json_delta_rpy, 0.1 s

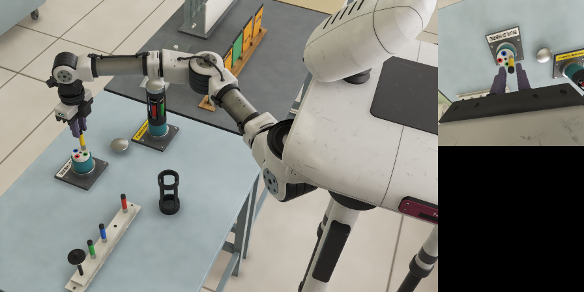R 872 -76 169, 0 0 -100, -3 -100 0, 22. Base. Camera 152 759 1205, 23 -66 -72, -93 -37 5

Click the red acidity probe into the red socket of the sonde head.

{"arm": {"position": {"x": -6.5, "y": 3.4, "z": 8.9}}}
